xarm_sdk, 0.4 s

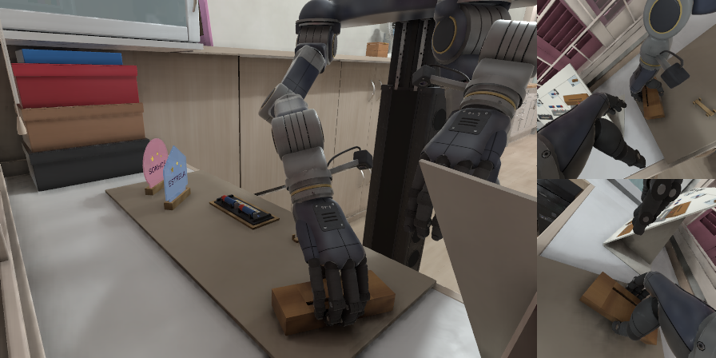R 480 293 29, 0 0 -100, 25 97 0, 52, tips 16 12 124, 21 79 125, 4 79 125, -13 78 122, -27 77 109. L 361 347 151, 0 -1 -100, -99 -10 0, 96, tips 15 9 124, 21 -103 125, 4 -103 125, -12 -102 121, -28 -102 104. Base. Camera 770 542 328, -54 -78 -32, -82 57 2
right.set_servo_cartesian([479.5, 292.7, 28.9, -179.8, 0.1, 165.4])
right.set_gripper_position(459)
right.move_thumb(16.4, 11.8, 124.4)
right.move_index(21.1, 78.8, 125.4)
right.move_middle(4.1, 78.5, 125.2)
right.move_ring(-12.6, 78.1, 121.6)
right.move_little(-27.2, 77.0, 108.7)
left.set_servo_cartesian([360.8, 346.8, 150.7, 179.7, -0.4, -84.2])
left.set_gripper_position(850)
left.move_thumb(15.3, 9.4, 123.8)
left.move_index(20.7, -102.8, 125.0)
left.move_middle(3.9, -102.5, 125.2)
left.move_ring(-12.3, -102.1, 121.4)
left.move_little(-27.7, -101.9, 103.5)
base.move(0.0, 0.0, 0.0)

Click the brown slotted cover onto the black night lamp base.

right.set_servo_cartesian([472.0, 245.2, 57.9, -179.8, 0.1, 180.8])
right.set_gripper_position(331)
right.move_thumb(15.5, 48.9, 114.5)
right.move_index(20.5, 58.4, 121.3)
right.move_middle(4.3, 67.1, 122.7)
right.move_ring(-12.1, 74.1, 120.6)
right.move_little(-27.2, 74.6, 108.7)
left.set_servo_cartesian([360.8, 346.7, 150.8, 179.7, -0.4, -84.2])
left.set_gripper_position(509)
left.move_thumb(15.5, -12.9, 124.5)
left.move_index(20.7, -81.9, 125.5)
left.move_middle(4.0, -82.3, 125.1)
left.move_ring(-12.3, -81.0, 121.4)
left.move_little(-27.5, -88.4, 108.9)
base.move(-0.1, -0.1, 0.0)
